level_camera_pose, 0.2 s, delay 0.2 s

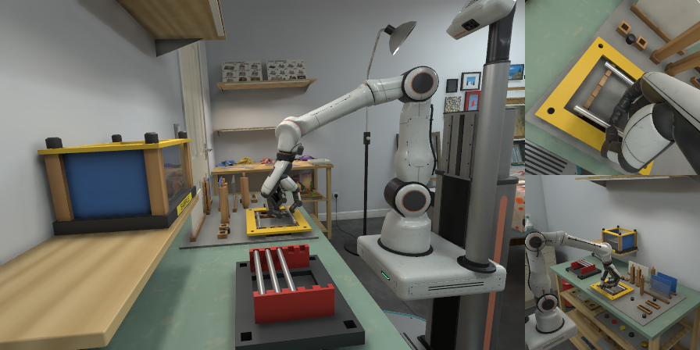R 84 307 883, 42 90 3, -90 43 -6, 0, tips 25 53 155, 26 80 156, 9 64 89, -14 61 79, -31 59 72. Base. Camera 342, -1 18 98, 100 5 0
R521577471542590503410543494000t500500500i500500500m500500500r500500500l500500500 B500500500

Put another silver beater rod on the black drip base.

R520573470541591502409541493000t501505498i501495498l501500500
